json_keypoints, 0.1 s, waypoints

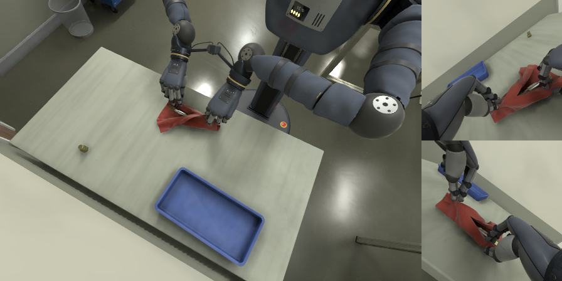R 471 -238 903, 31 18 -94, 91 22 34, 9, tips 15 34 125, 24 55 126, 6 59 127, -10 40 66, -21 39 60. L 481 -95 943, 17 -10 -98, -99 -2 -16, 0, tips 16 -40 126, 27 -50 126, 7 -51 125, -10 -43 56, -22 -42 51. Camera 756 48 1536, -33 -16 -93, -54 84 5
{"right": {"points": [434.7, -259.1, 1015.1, 458.3, -240.7, 898.0, 484.4, -234.5, 907.8], "thumb": [15.5, 33.7, 125.3], "index": [24.5, 55.2, 125.9], "middle": [6.4, 59.3, 126.9], "ring": [-9.8, 40.4, 66.1], "little": [-21.4, 39.2, 59.5]}, "left": {"points": [461.6, -83.3, 1060.8, 471.6, -95.7, 941.4, 491.3, -95.3, 944.7], "thumb": [15.7, -40.2, 125.7], "index": [26.7, -49.8, 125.6], "middle": [6.7, -51.5, 125.1], "ring": [-10.0, -43.0, 55.9], "little": [-21.6, -41.7, 51.2]}}

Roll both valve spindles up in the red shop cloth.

{"right": {"points": [436.1, -258.6, 1016.5, 462.2, -240.0, 900.5, 480.6, -235.7, 907.0], "thumb": [15.4, 36.1, 124.5], "index": [23.5, 48.2, 124.9], "middle": [6.3, 56.8, 124.8], "ring": [-9.9, 40.4, 66.3], "little": [-21.2, 38.6, 59.7]}, "left": {"points": [460.2, -83.5, 1061.1, 471.9, -96.2, 941.9, 491.6, -95.8, 945.5], "thumb": [17.0, -66.7, 114.9], "index": [20.4, -37.3, 120.4], "middle": [5.4, -41.7, 120.0], "ring": [-10.1, -43.3, 55.7], "little": [-21.0, -41.6, 50.8]}}
